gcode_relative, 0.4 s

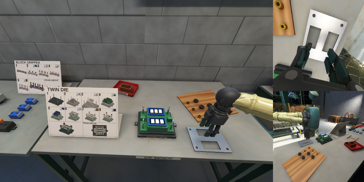R 514 -398 93, 0 1 -100, -100 5 0, 52. Base. Camera 136 -3 659, 79 -1 -62, -1 -100 0

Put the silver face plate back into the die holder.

G91 G1 X-4.8 Y-22.1 Z-17.2 A-0.1 B0.1 C0.1 S48.8
